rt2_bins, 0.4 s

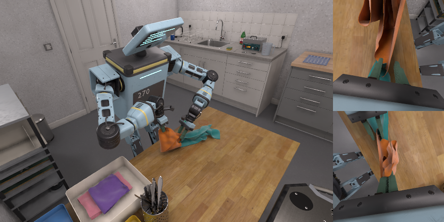R 282 -76 955, 4 16 -99, 97 -25 -1, 3. L 295 68 824, -15 -57 -80, -97 25 0, 31. Base. Camera 930 -661 1651, -61 58 -54, 71 70 -4

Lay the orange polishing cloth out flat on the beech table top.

0 128 128 128 128 128 128 255 128 128 128 128 128 128 185 128 128 128
